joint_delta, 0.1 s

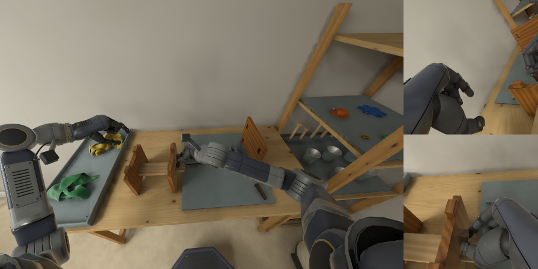R joints 30 55 -84 106 30 -64 101, 485 61 997, 1 68 -73, 97 -18 -15, 0, tips 15 37 124, 16 57 125, 7 45 63, -10 43 56, -22 41 51. L joints 59 48 -31 96 88 -89 -40, 499 267 1135, 32 -39 -86, -55 66 -51, 22, tips 15 -21 125, 15 -72 125, 6 -43 74, -10 -40 66, -21 -40 59. Torso joints 630. Base. Camera 116 -5 1495, 72 -6 -69, -8 -100 0

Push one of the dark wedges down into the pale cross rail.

R509505506489543511475500t501511497i502488496r500500500l501500500 Lt500500499i500501500m500500500r500500500l500500499 B500500500
